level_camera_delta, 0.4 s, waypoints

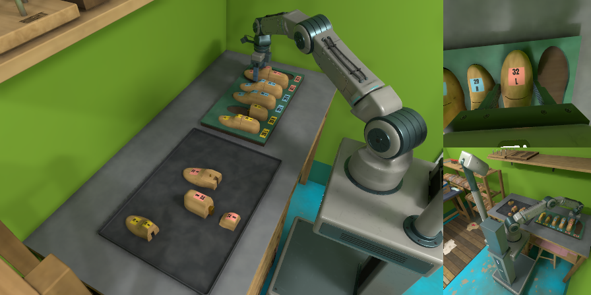R 169 751 1226, 0 100 0, 47 0 88, 69. Base. Camera 802, 0 71 71, 100 0 0

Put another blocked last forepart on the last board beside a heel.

R500510500500501500496 B500500500
